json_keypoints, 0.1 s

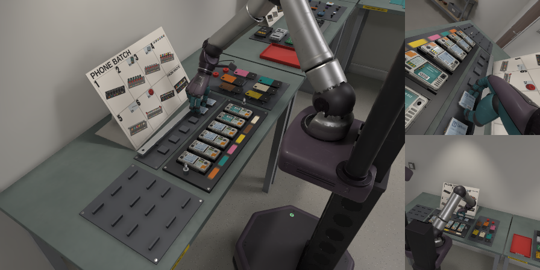R 520 -8 10, 0 0 -100, 0 100 0, 32, tips 15 23 124, 24 70 125, 7 71 125, -10 40 60, -21 39 54. Camera 5 819 737, 39 -64 -67, -85 -52 0
{"arm": {"points": [519.8, -7.6, 130.0, 520.1, -34.1, 10.1, 520.0, 18.3, 9.9], "thumb": [14.9, 23.0, 124.2], "index": [23.5, 70.3, 125.3], "middle": [6.5, 70.5, 124.9], "ring": [-9.7, 40.0, 59.5], "little": [-21.0, 39.3, 53.7]}}

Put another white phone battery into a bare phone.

{"arm": {"points": [519.6, -7.4, 131.7, 519.8, -26.6, 11.8, 519.8, 11.3, 11.7], "thumb": [15.8, 34.8, 121.8], "index": [22.9, 63.4, 123.5], "middle": [6.3, 64.9, 123.3], "ring": [-9.8, 41.0, 57.1], "little": [-20.9, 40.3, 52.1]}}
